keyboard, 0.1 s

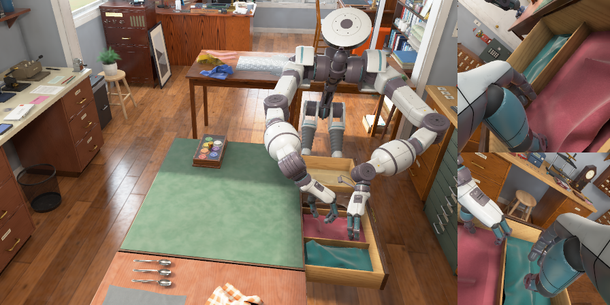R 367 984 1048, 9 99 -5, 87 -10 -48, 25, tips 21 36 153, 30 81 154, 6 81 154. L 542 1131 1110, 10 96 -26, 41 20 89, 70, tips 20 -13 153, 30 -103 155, 6 -103 154. Base. Camera 1849, 0 55 84, 100 0 0

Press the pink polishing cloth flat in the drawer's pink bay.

L> w2
